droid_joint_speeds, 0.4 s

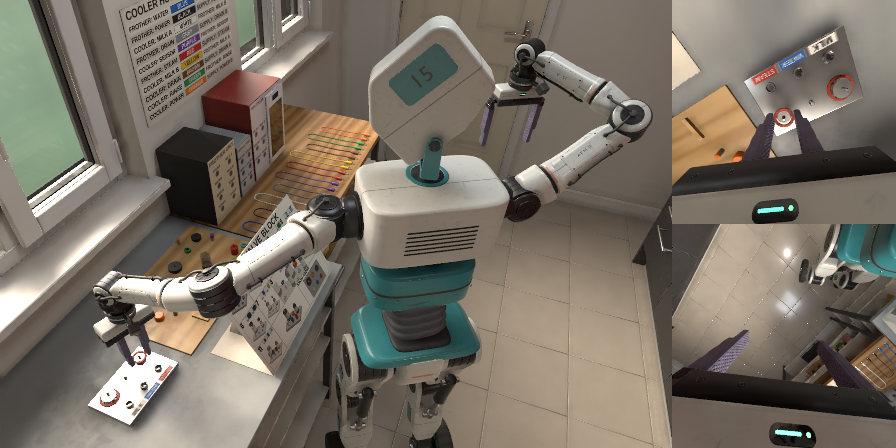R joints -4 124 33 107 -48 102 -146, 330 -345 417, 0 0 -100, 0 100 0, 128. L joints 91 128 -112 74 95 -69 -17, 20 737 46, 0 0 -100, -61 79 0, 37. Torso joints 395. Base. Camera -815 407 1156, 74 -16 -65, -19 -98 3

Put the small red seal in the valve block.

[0.00, 0.00, 0.00, 0.00, 0.00, 0.00, 0.00, 0.00, 0.01, 0.00, -0.02, -0.01, 0.00, 0.01, 0.00, 0.79, 0.000, 0.000, 0.000, 0.000]
